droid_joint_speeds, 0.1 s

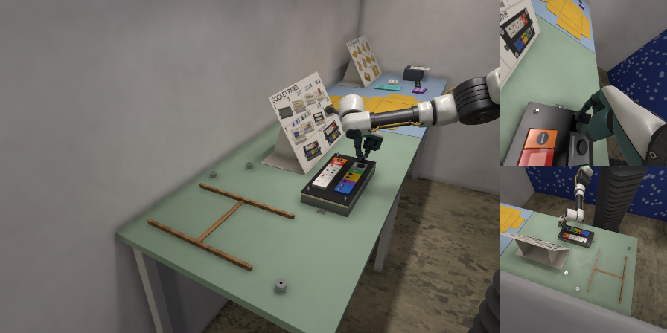R joints 7 42 63 15 -102 129, 248 -635 66, -1 3 -100, -84 -55 0, 8, tips 12 33 124, 16 66 125, 7 45 63, -10 43 56, -22 41 51. Torso joints 454. Base. Camera 667 354 599, -2 -87 -48, -100 5 -4

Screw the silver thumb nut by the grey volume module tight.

[0.15, -0.02, -0.21, 0.01, -0.03, 0.08, 1.00, 0.004, -0.023, 0.010, -0.009, 0.011, 0.010, 0.000, 0.000, 0.000, 0.000, 0.000, 0.000, 0.000, 0.000, 0.000, 0.000, 0.000, 0.000, 0.00]
